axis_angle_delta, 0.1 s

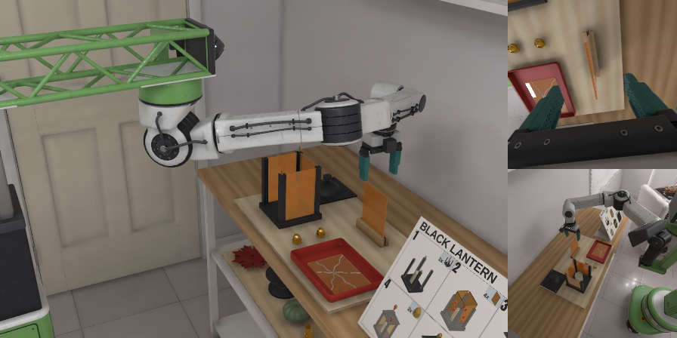R 911 -32 225, 0 0 -100, 100 -6 0, 90. Base. Camera -63 -1167 949, 41 80 -44, 89 -46 -1

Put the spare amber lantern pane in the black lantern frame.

position: 0.0 0.0 -0.4; rotation: 0.50 -0.87 0.00 0.5; gripper: 5.0
base: 0.0 0.0 0.0
